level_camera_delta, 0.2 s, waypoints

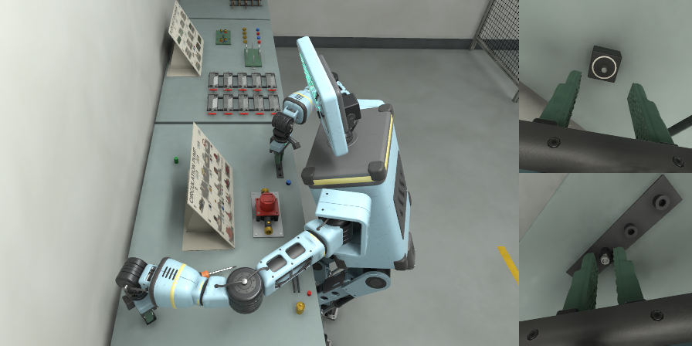R 140 1231 1329, 0 100 0, -50 0 -86, 18. L -300 1196 590, 0 100 0, 61 0 -79, 50. Base. Camera 1260, 3 70 71, 100 -4 0

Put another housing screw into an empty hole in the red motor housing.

R500500500500500500493 L500500500 B500500500
